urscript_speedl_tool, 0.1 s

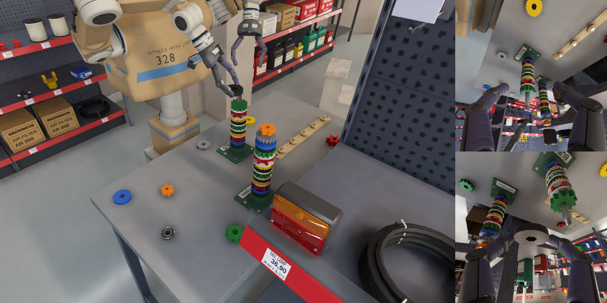R 20 432 821, 55 82 -16, 28 0 96, 53, tips 0 -35 146, 0 35 146. L 79 447 1048, -5 88 -47, 99 0 -10, 74, tips 0 46 146, 0 -45 147. Base. Camera 754, 0 65 76, 100 -1 0

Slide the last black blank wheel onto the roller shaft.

speedl(in_tool([-0.006, 0.142, -0.005, 0.00, 0.00, 0.00]), a=5) # right
rq_move(178) # right
set_thumb([0.000, 0.000, 0.000]) # right
set_index([0.000, 0.000, 0.000]) # right
speedl(in_tool([0.002, 0.003, 0.000, 0.00, 0.00, 0.00]), a=5) # left
rq_move(106) # left
set_thumb([0.000, 0.000, 0.000]) # left
set_index([0.000, 0.000, 0.000]) # left
set_base([0.000, 0.000, 0.00])
